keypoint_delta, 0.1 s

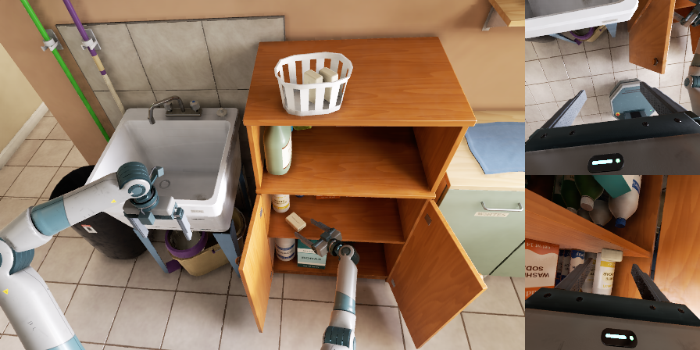R 82 1341 798, -61 33 72, -76 -1 -64, 92. L -365 855 511, 0 100 0, 99 0 -10, 128. Camera 1385, -7 76 64, 100 9 0

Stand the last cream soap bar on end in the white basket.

R497503505 L500500500
